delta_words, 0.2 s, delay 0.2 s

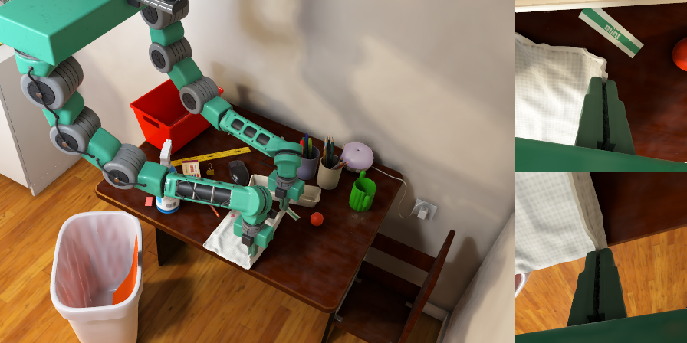R 87 1382 1024, 5 100 -3, 87 -5 -49, 2. L 189 1380 1215, 5 100 -2, 87 -5 -49, 2. Base. Camera 2184, 5 70 71, 100 -7 0

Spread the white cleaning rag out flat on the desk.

R left 66 up 9 away 36 tipnear 2 tipright 4 close 1 L left 62 up 9 away 33 tipnear 2 tipright 4 close 2 B500500500
